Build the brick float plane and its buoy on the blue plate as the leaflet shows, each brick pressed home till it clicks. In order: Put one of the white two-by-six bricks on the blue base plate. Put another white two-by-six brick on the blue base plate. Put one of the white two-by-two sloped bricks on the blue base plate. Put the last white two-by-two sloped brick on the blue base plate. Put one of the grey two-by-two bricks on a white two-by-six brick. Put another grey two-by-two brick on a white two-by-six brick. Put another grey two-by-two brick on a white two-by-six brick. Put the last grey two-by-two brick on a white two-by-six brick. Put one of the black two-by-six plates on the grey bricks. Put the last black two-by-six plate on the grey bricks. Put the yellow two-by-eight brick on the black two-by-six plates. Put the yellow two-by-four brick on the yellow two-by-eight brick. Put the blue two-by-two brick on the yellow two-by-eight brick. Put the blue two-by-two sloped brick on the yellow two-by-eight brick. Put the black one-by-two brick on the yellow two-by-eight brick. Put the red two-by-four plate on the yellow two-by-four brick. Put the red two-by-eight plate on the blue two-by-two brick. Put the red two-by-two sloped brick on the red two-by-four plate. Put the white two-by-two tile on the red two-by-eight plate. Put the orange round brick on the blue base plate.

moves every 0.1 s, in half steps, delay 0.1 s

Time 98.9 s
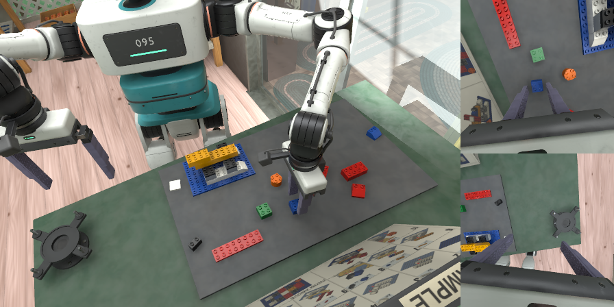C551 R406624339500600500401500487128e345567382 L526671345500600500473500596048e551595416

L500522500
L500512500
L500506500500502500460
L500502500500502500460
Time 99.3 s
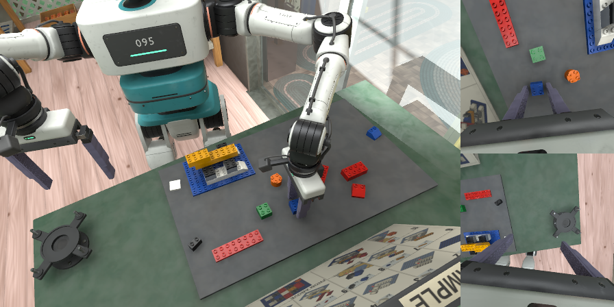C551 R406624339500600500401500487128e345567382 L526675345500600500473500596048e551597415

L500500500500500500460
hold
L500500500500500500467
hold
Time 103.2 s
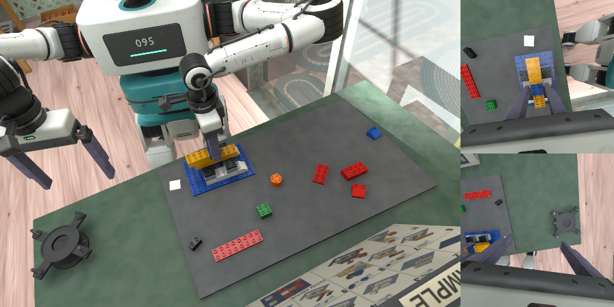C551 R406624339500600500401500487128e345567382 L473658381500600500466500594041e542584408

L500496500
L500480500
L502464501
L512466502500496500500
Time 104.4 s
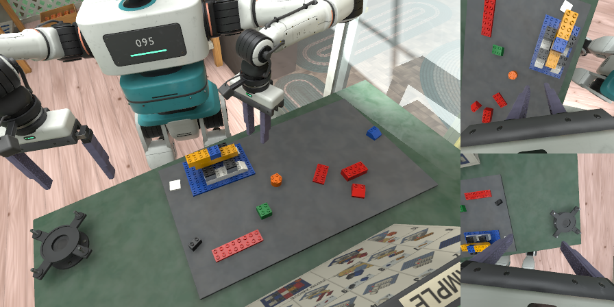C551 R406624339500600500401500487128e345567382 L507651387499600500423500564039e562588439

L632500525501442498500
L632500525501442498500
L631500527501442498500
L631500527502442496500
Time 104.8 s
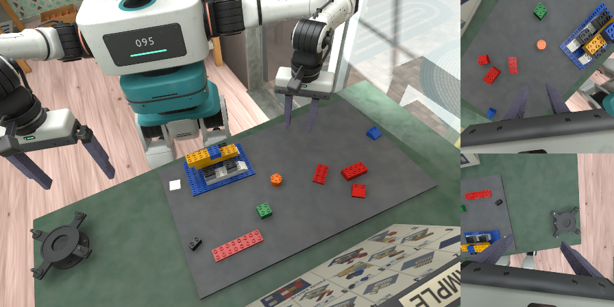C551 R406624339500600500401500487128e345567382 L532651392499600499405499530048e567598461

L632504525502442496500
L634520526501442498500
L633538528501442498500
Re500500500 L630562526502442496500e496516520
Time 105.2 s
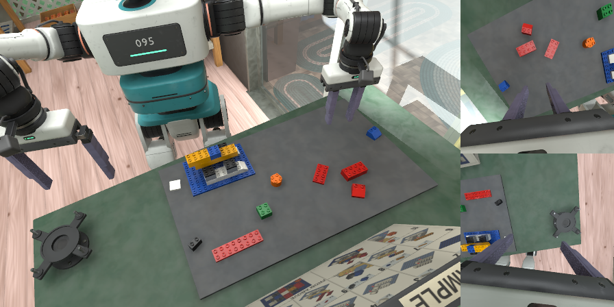C551 R406624339500600500401500487128e345567382 L564653399498600500402498481048e566602472

L624576523500446496500
L598562517499460497500
L564540512499472497500
L532518504500486496500
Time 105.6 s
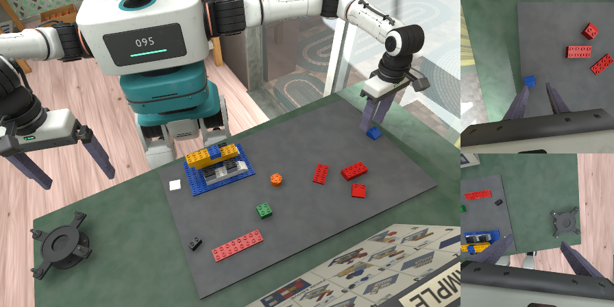C551 R406624339500600500401500487128e345567382 L589666404498600500416499446048e566605475

L512506500
hold
hold
L499516497
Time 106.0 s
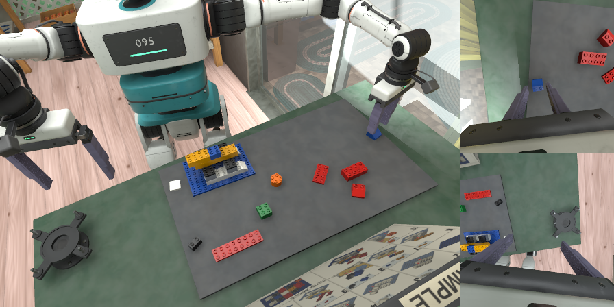C551 R406624339500600500401500487128e345567382 L593669405500600500420500441048e566604475

L497530496
L496530498
L498522499
L500512500
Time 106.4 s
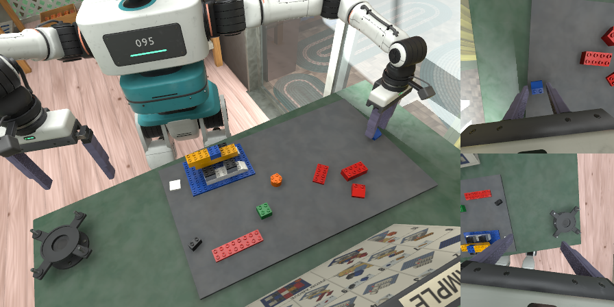C551 R406624339500600500401500487128e345567382 L593674404500600500419500441048e566604474

L501504498500500500460
L500502500500500500460
L500500500500500500460
hold
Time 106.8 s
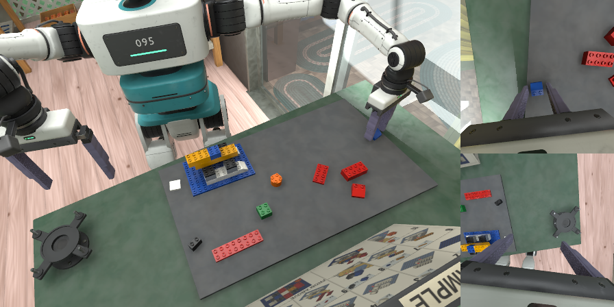C551 R406624339500600500401500487128e345567382 L593675404500600500419500441048e566604474

L500500500500500500469
hold
L496496500500498500500
L479478497500492500500
L456456492500486500500
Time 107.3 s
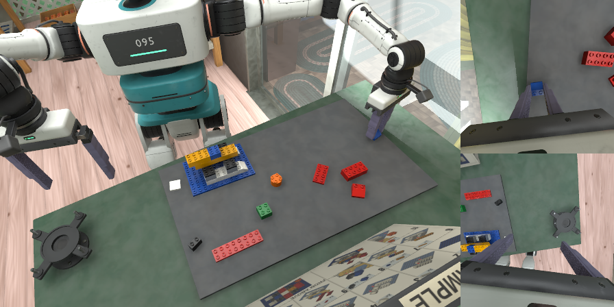C551 R406624339500600500401500487128e345567382 L593675404500600500420500440031e566604474

L420426483499474502500
L391408478499464502500
L376424477502460501500
L369450476501458503500
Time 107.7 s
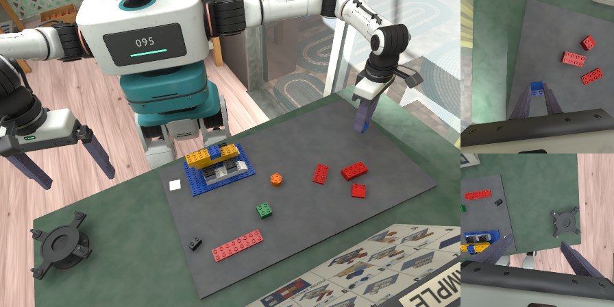C551 R406624339500600500401500487128e345567382 L576661401501600499432500426031e566604476

L369478476501458503500
L369494476501458503500
L369500476501456503500
L369500473500456504500e498468433
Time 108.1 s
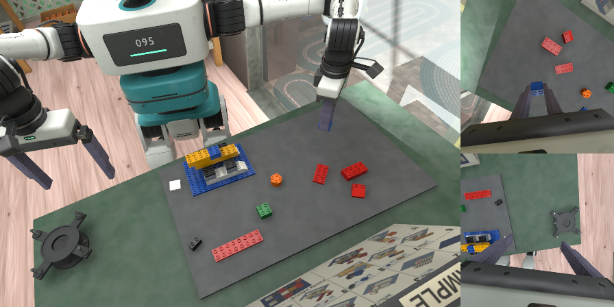C551 R406624339500600500401500487128e345567381 L548654396502600500459500409031e567601468

L368502475500458504500e495460422
L368500475501458503500e489456409
L368502475501456503500e478456399
L369500473498456504500e464458391
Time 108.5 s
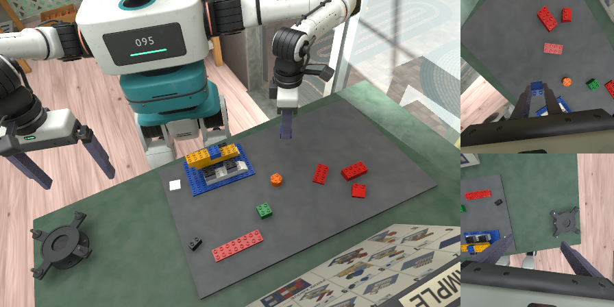C551 R406624339500600500401500487128e345567381 L520654391501600500490500400031e565593450

L368500475498458504500e452456389
L374502476501460503500e444456394
L405502482501470503500e451466423
L435500489500482504500e453440460
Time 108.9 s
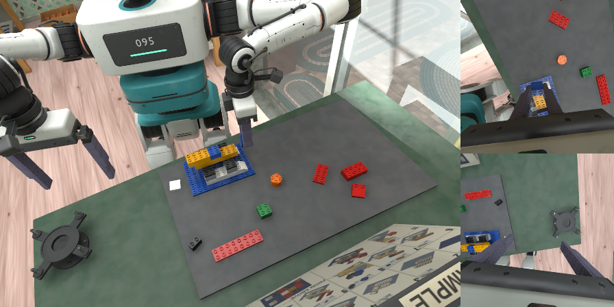C551 R406624339500600500401500487128e345567382 L492654386501600500522500402031e555583426

L451500493500486504500e441390488
L467502493499488502500e434382500
L486508492498492499500e456432501
L497512496e482480499
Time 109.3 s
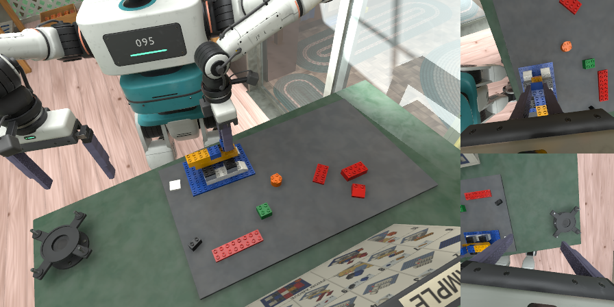C551 R406624339500600500401500487128e345567381 L481654384500600500533500406031e542563421

L501510498e496496500
L500502500
hold
hold
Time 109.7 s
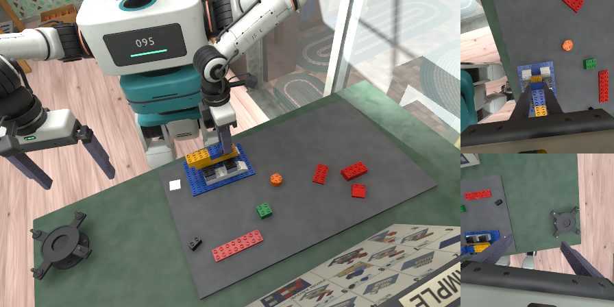C551 R406624339500600500401500487128e345567382 L481656384500600500535500406031e540560421

L498508499
L496512498e490496492
L496510498e491492495
hold
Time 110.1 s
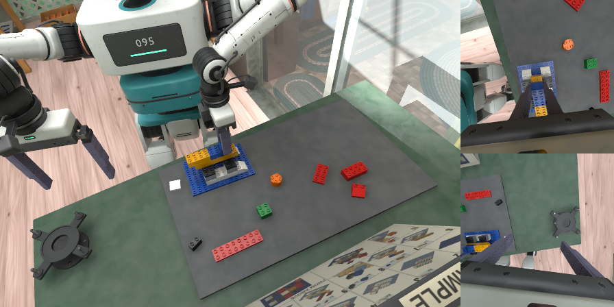C551 R406624339500600500401500487128e345567382 L480657384500600500534500406031e539560420

hold
L499506497
L497504496
hold
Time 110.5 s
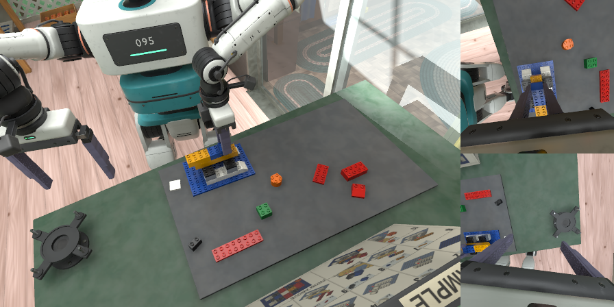C551 R406624339500600500401500487128e345567381 L480657383500600500534500406031e539560420

L498502499
hold
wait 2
L500514500e495496497
L500524500e488494493
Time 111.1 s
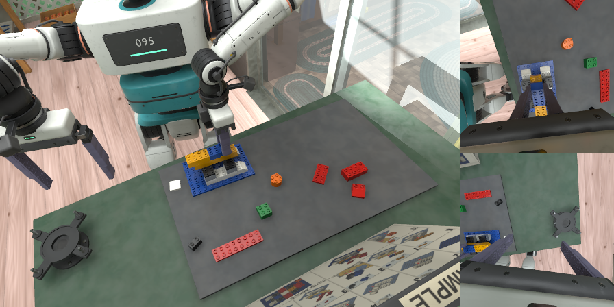C551 R406624339500600500401500487128e345567381 L480657383500600500534500406031e538559419

L500522500e489496494
hold
hold
hold
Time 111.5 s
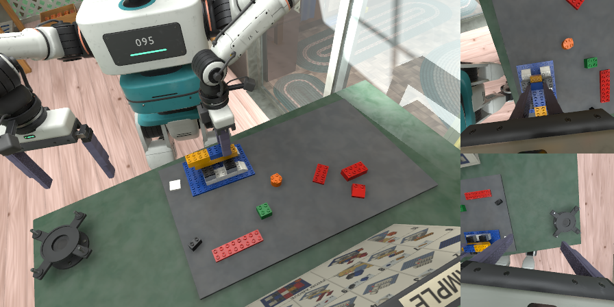C551 R406624339500600500401500487128e345567382 L480658383500600500535499406031e537558419

L500512500
L500502500502500501510
L500500500502500501508
hold
hold
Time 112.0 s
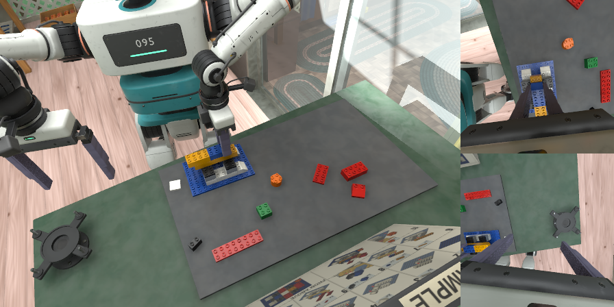C551 R406624339500600500401500487128e345567382 L480658383500600500535500406031e537558420

L500496500
L500480500
L499462497
L495462488500504500500
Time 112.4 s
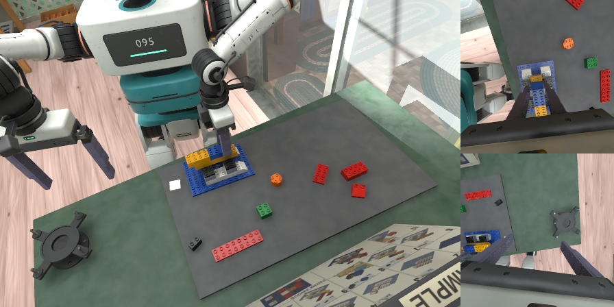C551 R406624339500600500401500487128e345567382 L480656383500600500534500406039e537557420

L489470474500514500500
L480484441500532500500
L470496406500548500509e456516439
L463504386500558500500
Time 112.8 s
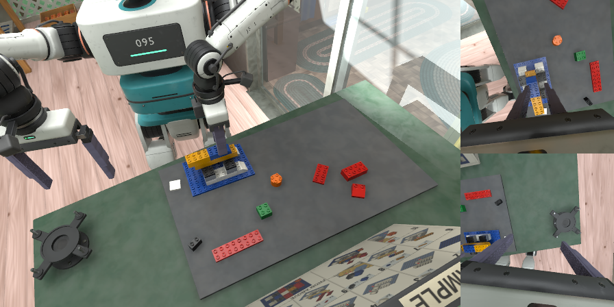C551 R406624339500600500401500487128e345567382 L478649376500600500523500403039e535557418

L458508378498562499500
L460526375497564501500
L460546375497564501500e423566423
L461564380497562501500e415574430
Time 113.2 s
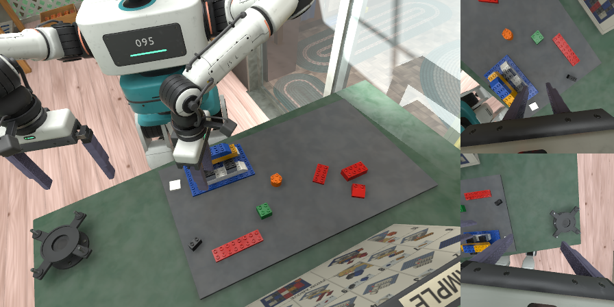C551 R406624339500600500401500487128e345567382 L469652351500600501477501403048e521567401

L462574387497558501500
L471564411496544500500
L482546437496532500500
L490522465496518500500
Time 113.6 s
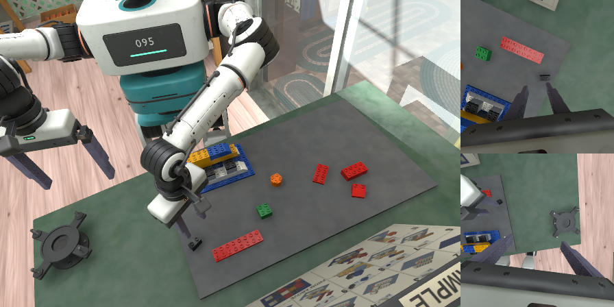C551 R406624339500600500401500487128e345567382 L461666328500600502440501420048e502584388

L496508486
hold
hold
hold
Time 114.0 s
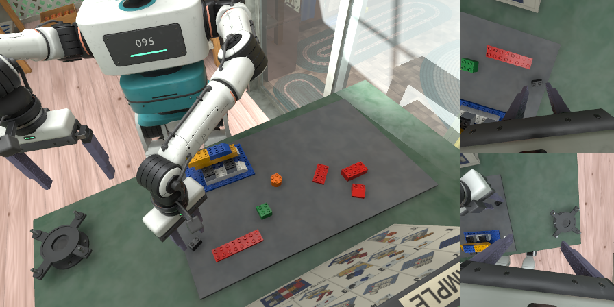C551 R406624339500600500401500487128e345567382 L459669323500600500434500425048e498588386

hold
L501516498
L501532498
L498532499
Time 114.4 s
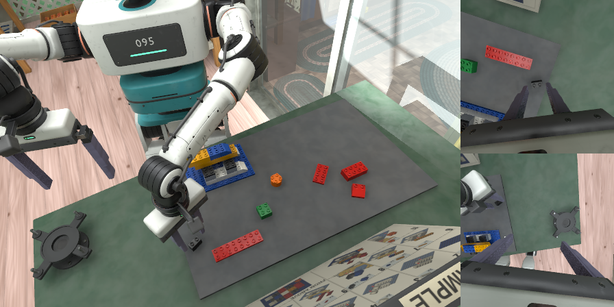C551 R406624339500600500401500487128e345567382 L459671323500600500434500425048e498589386

L498522499
L500512500
L500506500500500500460
L500502500500500500460
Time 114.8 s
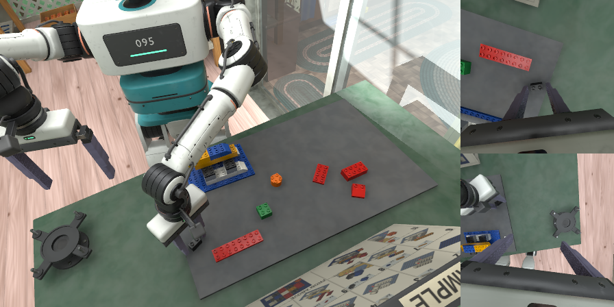C551 R406624339500600500401500487128e345567382 L459675323500600500434500425048e498592386

L500500500500500500460
L500500500500500500460
L500500500500500500490
L500500500500500500490
L501496503500502500490
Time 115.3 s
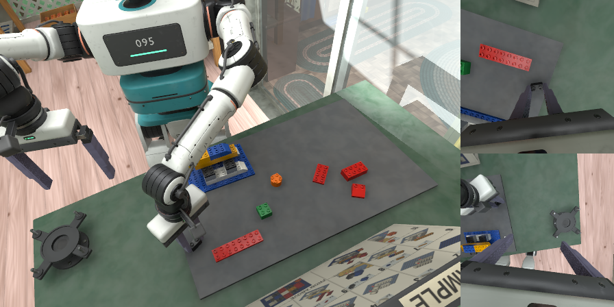C551 R406624339500600500401500487128e345567382 L459675323500600500434500425031e498592386

L507478516500514500500
L516454534500532500500e542452514
L526424560500556500500e570430530
L536402584500576500500e588422544
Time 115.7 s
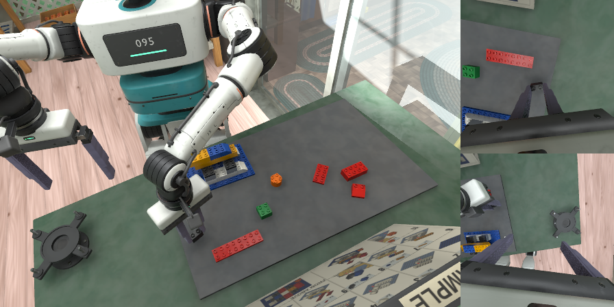C551 R406624339500600500401500487128e345567382 L462668328500600499422499438031e503587387

L541404596503588499500
L543422599503592499500
L543456599503592499500
L543484599504592497500e576492553
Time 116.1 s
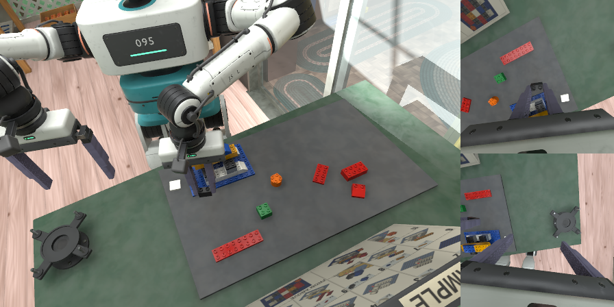C551 R406624339500600500401500487128e345567382 L469651346500600498400499490031e523573399

L543498597504592497500e569502552
L543500597503592499500e568510556
L543500599503592499500e566514559
L541500596503590499500e560518561
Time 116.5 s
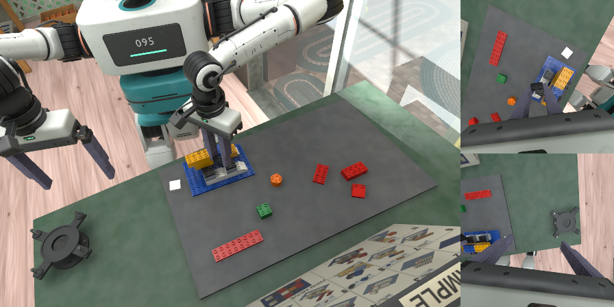C551 R406624339500600500401500487128e345567382 L480649370500600498423501563031e540573411

L536500579503576499500e545520550
L526504560503556499500e533516539
L516514534503532499500
L507526513503512499500
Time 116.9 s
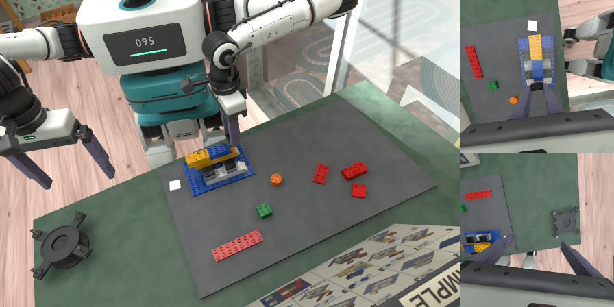C551 R406624339500600500401500487128e345567382 L487649385499600499463501593031e551577423

L501532503
L500530500
L500518500
hold
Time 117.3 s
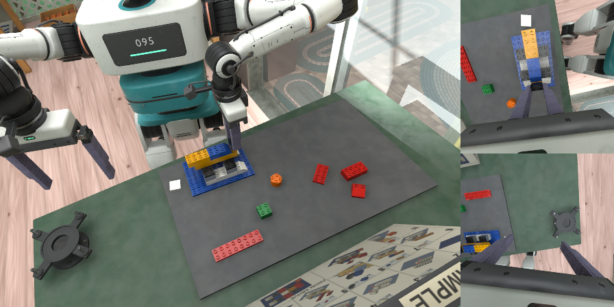C551 R406624339500600500401500487128e345567381 L487656386500600500465500594031e552580422

hold
L498506499
L496512498
hold
hold
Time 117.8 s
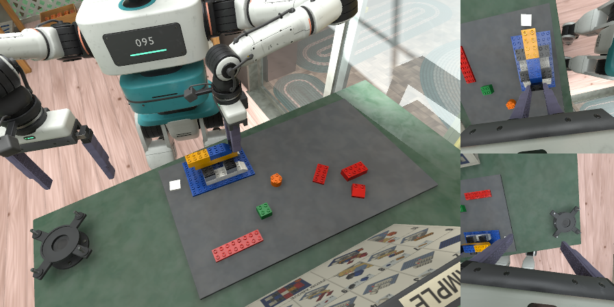C551 R406624339500600500401500487128e345567381 L487657386500600500465500594031e552580422

hold
L500512500
L500520500
L500516500
hold
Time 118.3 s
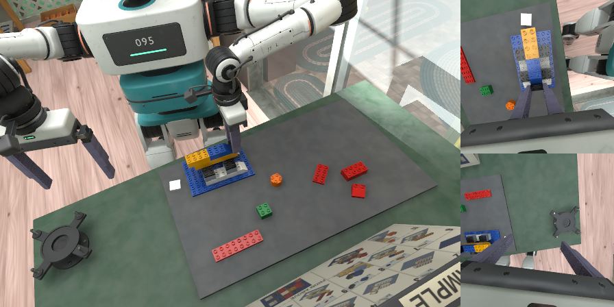C551 R406623339500600500401500487128e345567381 L487658386500600500465500594031e552581422

hold
hold
L500508500
L500502500500500500510
L500500500500500500508
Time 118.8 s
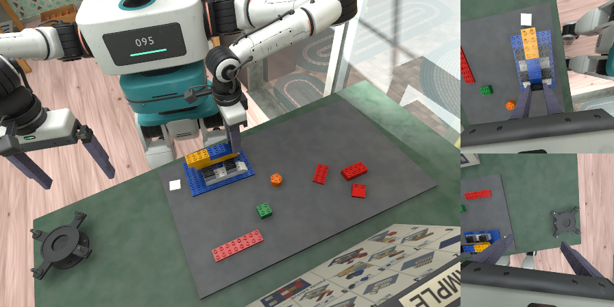C551 R406624339500600500401500487128e345567381 L487658386500600500465500594031e552581422

hold
hold
L500496500
L500480500
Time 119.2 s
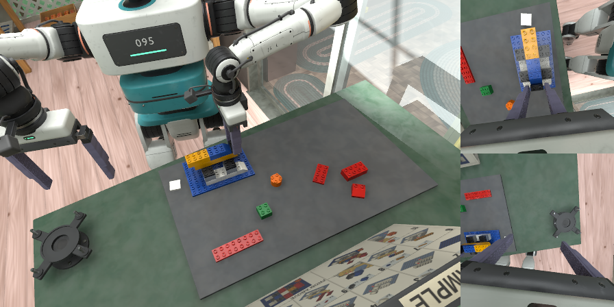C551 R406624339500600500401500487128e345567382 L487658386500600500465500594039e552581422

L500464500
L505466498500502500500
L516478495500508500500
L550490489500518500500e520506534
